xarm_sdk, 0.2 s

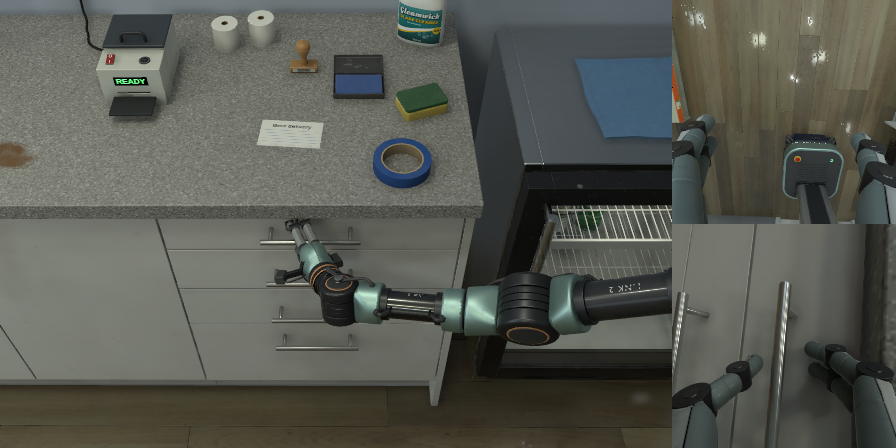R 704 -587 39, 37 -86 -35, 14 -32 94, 41, tips 0 -29 145, 12 28 147, -12 31 147. L 657 238 118, 0 0 -100, 0 -100 0, 126, tips 0 75 145, 12 -74 147, -12 -74 147. Camera 602 325 1172, 2 -64 -77, -100 -1 -1
right.set_servo_cartesian([703.8, -587.0, 38.9, 110.6, -0.2, 23.4])
right.set_gripper_position(279)
right.move_thumb(0.0, -29.0, 145.2)
right.move_index(11.5, 27.7, 146.6)
right.move_middle(-11.5, 31.4, 147.1)
left.set_servo_cartesian([656.6, 237.8, 118.0, -179.9, 0.1, 0.0])
left.set_gripper_position(850)
left.move_thumb(0.0, 75.2, 145.4)
left.move_index(11.5, -74.1, 146.5)
left.move_middle(-11.5, -74.1, 146.5)

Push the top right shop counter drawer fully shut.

right.set_servo_cartesian([703.3, -592.4, 37.7, 110.7, -0.1, 23.3])
right.set_gripper_position(276)
right.move_thumb(0.0, -29.4, 145.9)
right.move_index(11.5, 28.3, 147.0)
right.move_middle(-11.5, 29.7, 146.8)
left.set_servo_cartesian([656.6, 238.3, 117.8, -179.9, 0.1, 0.0])
